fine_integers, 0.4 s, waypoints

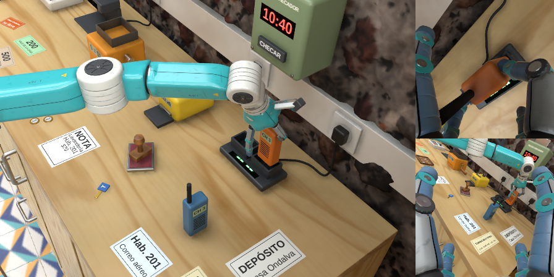R 423 -110 294, -2 100 -7, 94 -1 -34, 126, tips 0 -73 123, 72 0 123, 0 72 123, -72 0 123. L 701 482 156, 34 35 -87, 71 -70 0, 45, tips 0 28 122, 75 0 122, 0 -30 122, -76 0 122. Camera 662 -336 905, -10 71 -70, 99 16 2
42257,-10969,29382,-14015,-9993,-9058,12610,0,-7254,12322,7237,0,12328,0,7236,12329,-7236,0,12329,70090,48245,15587,-26415,-11038,-6873,4489,0,2840,12181,7510,0,12220,0,-2989,12204,-7559,0,12210

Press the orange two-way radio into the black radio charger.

42230,-10969,29391,-14009,-10002,-9066,12610,0,-7253,12323,7235,0,12329,0,7235,12329,-7235,0,12329,70074,48269,14621,-26407,-11039,-6880,3024,0,-409,10310,7500,0,12227,0,1505,9105,-7535,0,12221
